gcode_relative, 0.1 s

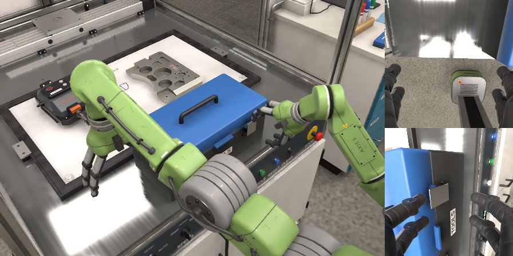R 599 -162 1059, 64 0 -76, -76 0 -64, 60, tips 18 -38 147, 18 38 147, -18 38 147, -18 -38 147. L 674 281 1156, 0 0 -100, 0 -100 0, 126, tips 18 74 147, 18 -74 147, -18 -74 147, -18 74 147. Camera 127 485 1798, 57 -45 -69, -65 -76 -4

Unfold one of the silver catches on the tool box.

T1 G91 G1 X7.5 Y-0.3 Z-6.7 A0.0 B0.0 C0.0 S60.3
